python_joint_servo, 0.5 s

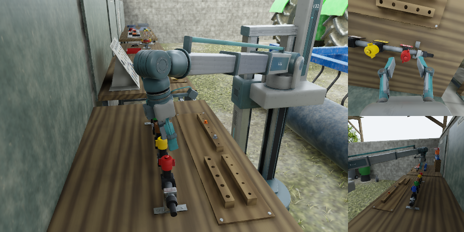R joints 52 99 246 246 5 -108 28, 625 -699 209, -3 17 -98, 98 20 0, 55. Torso joints 651. Camera 1237 -783 568, -90 15 -41, 16 99 -1
arm.servo_j([0.902, 1.732, 0.246, 0.246, 0.085, -1.885, 0.488])
arm.gripper.move(0.055)
torso.move(0.651)

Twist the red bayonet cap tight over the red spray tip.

arm.servo_j([0.868, 1.780, 0.231, 0.231, 0.092, -1.933, 0.529])
arm.gripper.move(0.070)
